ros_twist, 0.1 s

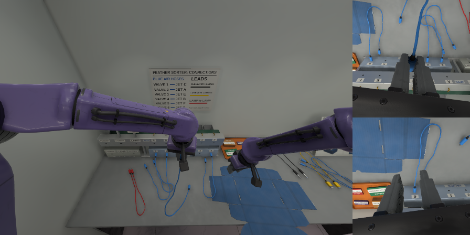R 426 -275 243, 17 3 -99, -18 98 0, 30. L 413 -21 367, 14 -2 -99, 17 99 1, 13. Base. Head 0 38. Camera 136 0 787, 79 0 -62, 0 -100 0

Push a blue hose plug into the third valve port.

right_twist: {linear: {x: 0.000, y: 0.000, z: 0.000}, angular: {x: 0.00, y: 0.00, z: 0.00}}
right_gripper: {position: 0.030}
left_twist: {linear: {x: -0.019, y: 0.070, z: -0.133}, angular: {x: 0.05, y: -0.07, z: 0.17}}
left_gripper: {position: 0.000}
cmd_vel: {linear: {x: 0.000, y: 0.000}, angular: {z: 0.00}}
head: {pan: 0.00, tilt: 0.00}
